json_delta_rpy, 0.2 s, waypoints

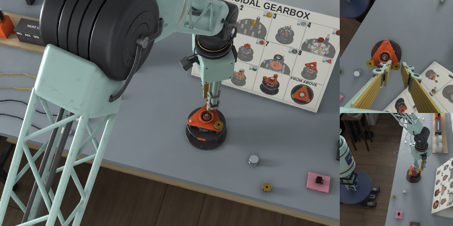R 842 -184 122, 0 0 -100, 88 48 0, 32. Camera 158 -328 1204, 48 19 -86, 29 -96 -6

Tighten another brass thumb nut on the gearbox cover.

{"arm": {"position": {"x": 0.0, "y": 0.0, "z": -0.6}, "rotation": {"roll": 0.0, "pitch": 0.0, "yaw": 20.4}}}
